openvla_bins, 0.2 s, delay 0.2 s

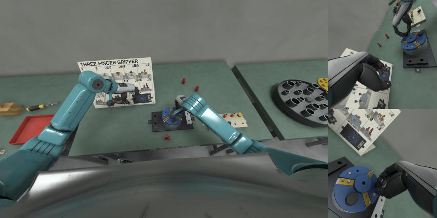R 89 1 644, 0 53 85, -13 -84 52, 14, tips 14 32 124, 24 63 125, 6 60 124. L -173 -50 596, 0 53 85, -71 60 -37, 30, tips 15 -24 124, 24 -70 125, 6 -69 125. Base. Camera 651, 0 -53 -85

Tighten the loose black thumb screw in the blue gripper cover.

128 128 129 128 131 133 0 125 123 130 128 130 129 128 128 128 128 128 128 128 128 128 80 128 128 128 128 128 128 128 128 128 128 128 128
